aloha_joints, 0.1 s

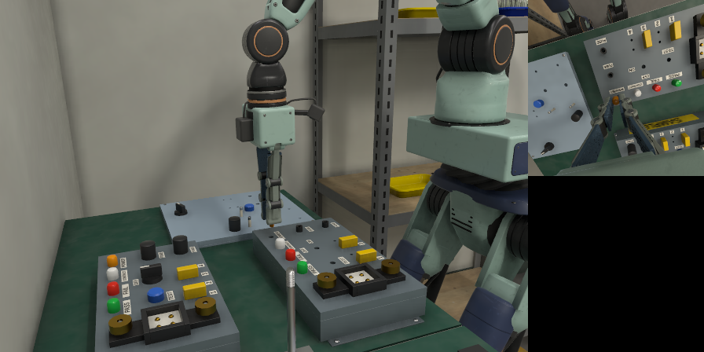R joints -18 33 -18 114 16 36 -10, 472 27 79, -1 0 -100, 0 100 0, 14. Torso joints 380. Base. Camera 713 704 348, -31 -91 -28, -94 33 -3
[-0.318, 0.577, -0.309, 1.984, 0.280, 0.628, -0.168, 0.10, 0.380, 0.000, 0.000, 0.000]

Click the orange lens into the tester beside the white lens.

[-0.319, 0.596, -0.297, 1.979, 0.290, 0.612, -0.164, 0.00, 0.380, 0.000, 0.000, 0.000]
